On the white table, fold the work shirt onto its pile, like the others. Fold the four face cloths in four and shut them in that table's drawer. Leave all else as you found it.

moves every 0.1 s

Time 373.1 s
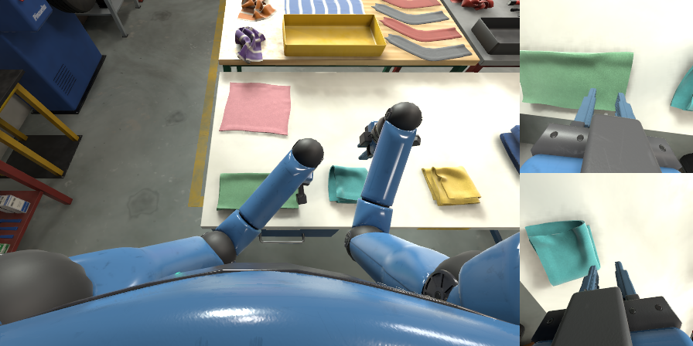C562 R584669359499598521503479598033e563647278 L521679333490599510598512487037e473644273 E500562

R515499517 L520504506498486499500
R510499513 L514503504498491499500
R505499507500501499500 L507501502499495499500
L501500500500498500505
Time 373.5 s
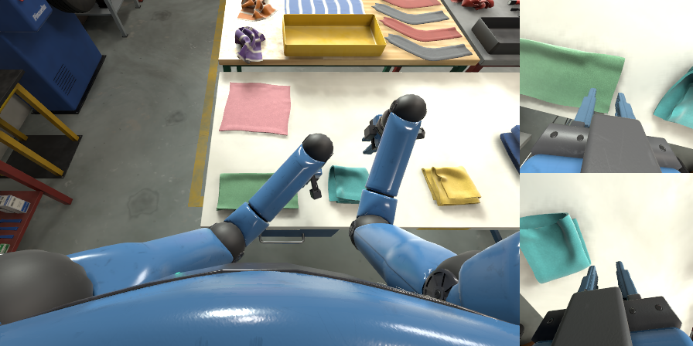C562 R589669364500598521504479598036e565644283 L528681335489599506599511503037e478641277 E500562

R499499499500500500500
hold
hold
L500500500500501499497
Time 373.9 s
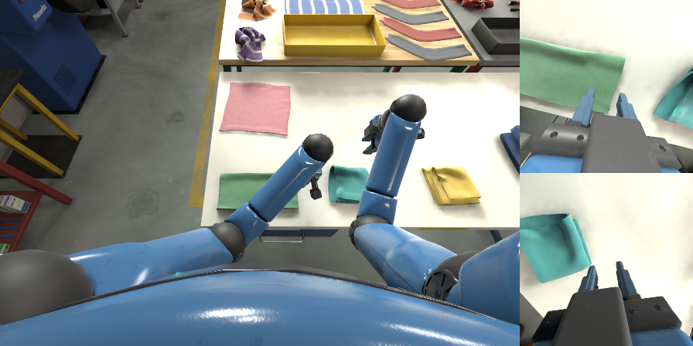C562 R589668364500598521504479598036e566644283 L528681335489599506599511503042e478641277 E500562

hold
L500499500500500500500
hold
hold
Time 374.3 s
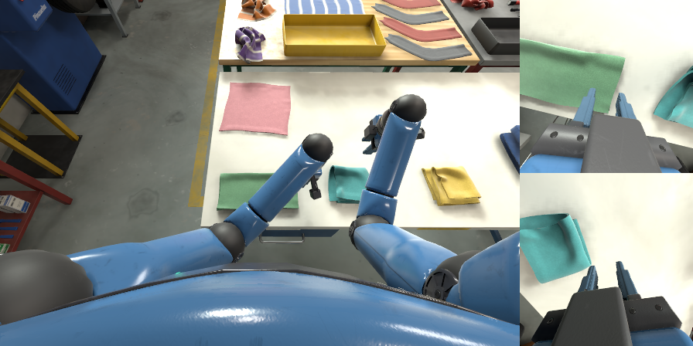C562 R589668364500598521504479598036e566644283 L528681335489599506599510502039e478641277 E500562

L500503499
L501507499500501500500
L501510498499502500500
L501512497498502500500
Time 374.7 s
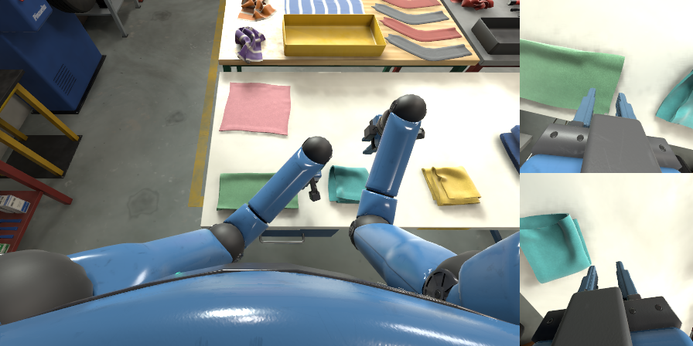C562 R589668364500598521504479598036e566644283 L528684334489599505599511500039e478641276 E500562

L501513498498501500500
L500513498499501500500
L500514499
L500513499
